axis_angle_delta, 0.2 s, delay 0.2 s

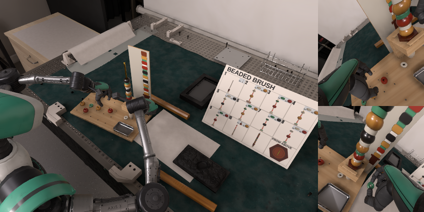R 599 -65 901, -3 14 -99, 96 28 1, 9, tips 18 30 107, 18 62 108, 7 44 68, -10 41 60, -22 41 54. L 555 154 887, 0 0 -100, -99 -13 0, 23, tips 15 -21 124, 15 -73 125, 6 -44 75, -10 -41 66, -22 -39 60. Base. Camera 116 -598 1706, 52 47 -72, 66 -75 -1

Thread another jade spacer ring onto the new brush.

right position: -0.6 -0.4 9.8; rotation: -0.02 0.02 -1.00 9.2; gripper: 0.5; thumb: 0.0 0.2 -0.1; index: 0.0 -0.3 -0.1; middle: 0.0 0.0 -0.1; little: 0.1 0.0 0.0
left position: 0.0 0.0 0.0; gripper: 2.3; thumb: 0.0 0.0 0.0; index: 0.0 0.0 0.0; middle: 0.0 0.1 0.0; little: 0.0 0.1 -0.1
base: 0.0 0.0 0.0
